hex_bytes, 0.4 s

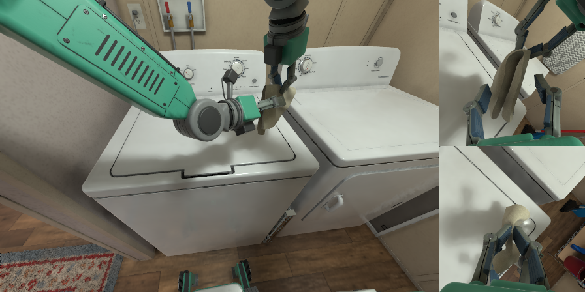R 169 167 401, 27 94 21, 61 0 -79, 4. L 128 206 355, 77 24 59, 55 -72 -42, 75. Base. Head -8 44. Camera 1300, 0 70 72, 100 0 0

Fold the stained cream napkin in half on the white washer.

800800800800800800FDE8087EC7FA80C80A71D5AE800800800800800
